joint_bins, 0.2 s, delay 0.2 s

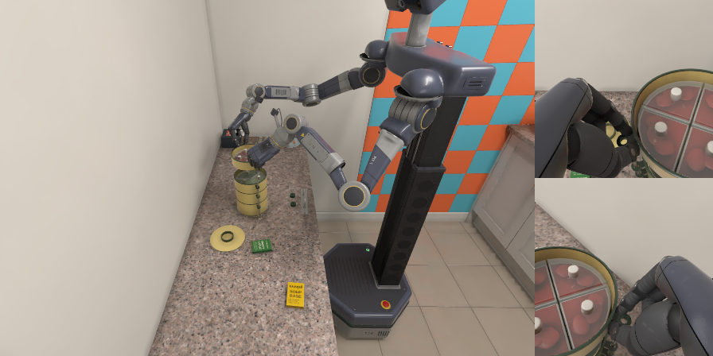R joints 23 65 -59 61 74 -63 7, 634 -42 285, -18 38 -91, 90 44 0, 0, tips 16 35 124, 16 55 126, 6 45 63, -10 42 56, -22 42 51. L joints 34 47 -64 102 19 -83 76, 565 103 285, 19 -38 -91, -90 -44 0, 0, tips 16 -36 124, 17 -56 125, 6 -45 62, -10 -43 56, -22 -42 51. Torso joints 711. Base. Camera 474 1012 872, 4 -81 -58, -100 -3 -3

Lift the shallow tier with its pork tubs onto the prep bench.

124 128 127 134 126 126 135 0 127 128 128 128 128 128 128 128 128 128 128 128 128 128 128 139 123 128 140 128 121 125 0 128 128 128 128 128 128 128 128 128 128 128 128 128 128 128 128 128 128 128
